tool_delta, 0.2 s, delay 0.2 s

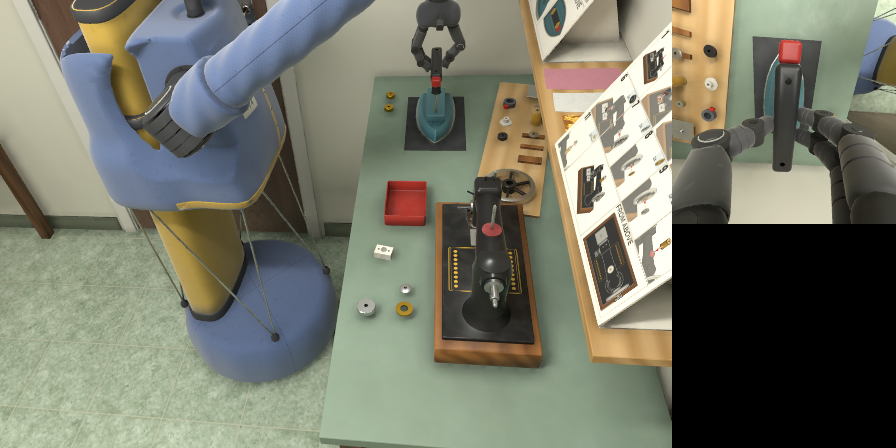R 197 827 1441, 0 100 1, -99 0 13, 24, tips 0 -23 175, 15 24 177, -15 24 177. Base. Camera 1801, -7 70 71, 100 9 0

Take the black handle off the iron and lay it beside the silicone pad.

R500499471500501500485t500518493i500486495m500485495 B500500500
